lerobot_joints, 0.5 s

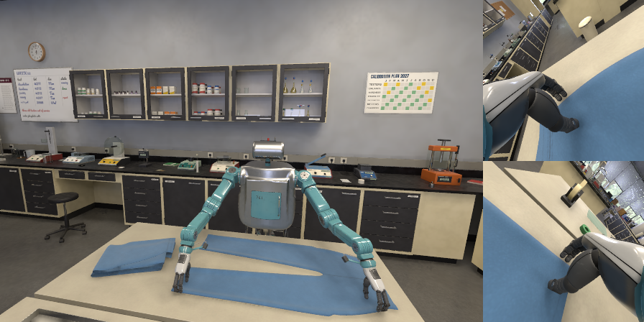R joints 64 16 -20 32 27 -48 -2, 710 -331 24, 2 0 -100, 100 -3 2, 55, tips 15 12 124, 21 82 125, 4 82 125. L joints 53 26 1 45 14 -55 6, 647 501 24, 2 1 -100, -91 -41 -2, 54, tips 15 -12 124, 21 -81 125, 4 -82 125. Torso joints 300. Base. Camera 1576 92 778, -97 -18 -18, -18 98 1
{"right_j1.pos": 64.2, "right_j2.pos": 16.1, "right_j3.pos": -20.4, "right_j4.pos": 32.0, "right_j5.pos": 27.1, "right_j6.pos": -48.3, "right_j7.pos": -2.4, "right_grip.pos": 57, "right_thumb_x.pos": 15.2, "right_thumb_y.pos": 12.0, "right_thumb_z.pos": 124.3, "right_index_x.pos": 21.1, "right_index_y.pos": 81.6, "right_index_z.pos": 125.4, "right_middle_x.pos": 4.1, "right_middle_y.pos": 81.5, "right_middle_z.pos": 125.3, "left_j1.pos": 52.9, "left_j2.pos": 26.1, "left_j3.pos": 0.6, "left_j4.pos": 44.6, "left_j5.pos": 13.7, "left_j6.pos": -55.0, "left_j7.pos": 6.4, "left_grip.pos": 57, "left_thumb_x.pos": 15.3, "left_thumb_y.pos": -12.3, "left_thumb_z.pos": 124.4, "left_index_x.pos": 21.1, "left_index_y.pos": -81.5, "left_index_z.pos": 125.4, "left_middle_x.pos": 4.2, "left_middle_y.pos": -82.0, "left_middle_z.pos": 125.3, "t1.pos": 300.0, "forward.pos": 0.0, "left.pos": 0.0, "turn_left.pos": 0.0}

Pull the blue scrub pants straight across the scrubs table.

{"right_j1.pos": 65.3, "right_j2.pos": 15.1, "right_j3.pos": -20.3, "right_j4.pos": 27.5, "right_j5.pos": 27.6, "right_j6.pos": -45.3, "right_j7.pos": -4.0, "right_grip.pos": 57, "right_thumb_x.pos": 15.3, "right_thumb_y.pos": 11.7, "right_thumb_z.pos": 124.3, "right_index_x.pos": 21.0, "right_index_y.pos": 82.0, "right_index_z.pos": 124.5, "right_middle_x.pos": 4.2, "right_middle_y.pos": 81.7, "right_middle_z.pos": 125.4, "left_j1.pos": 53.3, "left_j2.pos": 25.8, "left_j3.pos": 0.4, "left_j4.pos": 42.2, "left_j5.pos": 13.6, "left_j6.pos": -52.9, "left_j7.pos": 6.1, "left_grip.pos": 57, "left_thumb_x.pos": 15.4, "left_thumb_y.pos": -12.0, "left_thumb_z.pos": 124.4, "left_index_x.pos": 21.0, "left_index_y.pos": -82.4, "left_index_z.pos": 125.5, "left_middle_x.pos": 4.3, "left_middle_y.pos": -82.2, "left_middle_z.pos": 125.3, "t1.pos": 299.8, "forward.pos": 0.0, "left.pos": 0.0, "turn_left.pos": 0.0}
